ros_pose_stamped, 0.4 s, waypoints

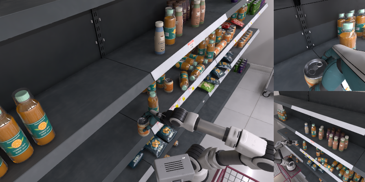R 538 25 112, 50 49 -71, 71 -70 1, 58, tips 15 9 125, 21 83 125, 4 83 125, -13 78 122. Camera 44 597 916, 54 -59 -60, -78 -62 -9
pose: {position: {x: 0.5381, y: 0.0250, z: 0.1121}, orientation: {x: -0.854, y: -0.357, z: -0.351, w: 0.143}}
gripper: {position: 0.0583}
thumb: {thumb_x: 0.0153, thumb_y: 0.0094, thumb_z: 0.1247}
index: {index_x: 0.0207, index_y: 0.0827, index_z: 0.1252}
middle: {middle_x: 0.0038, middle_y: 0.0827, middle_z: 0.1253}
ring: {ring_x: -0.0125, ring_y: 0.0777, ring_z: 0.1216}

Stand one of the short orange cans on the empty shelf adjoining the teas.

pose: {position: {x: 0.5923, y: 0.1090, z: 0.1076}, orientation: {x: -0.823, y: -0.418, z: -0.343, w: 0.173}}
gripper: {position: 0.0439}
thumb: {thumb_x: 0.0163, thumb_y: 0.0464, thumb_z: 0.1157}
index: {index_x: 0.0202, index_y: 0.0612, index_z: 0.1215}
middle: {middle_x: 0.0039, middle_y: 0.0693, middle_z: 0.1222}
ring: {ring_x: -0.0125, ring_y: 0.0737, ring_z: 0.1206}
